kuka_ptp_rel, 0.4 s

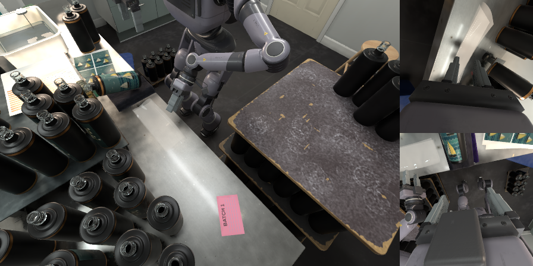R joints 118 0 -97 78 -62 89 -104, 401 47 299, 0 0 -100, 0 -100 0, 94. L joints 61 72 -92 129 15 -65 9, 441 322 72, 70 12 -70, 65 28 71, 33. Torso joints 335. Camera 692 775 705, -35 -39 -85, -76 65 2

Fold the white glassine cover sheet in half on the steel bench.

L: PTP_REL {A1 2.92, A2 -5.31, A3 6.64, A4 -8.65, A5 22.72, A6 -8.43, A7 8.03}
L: GRIP(25.4)
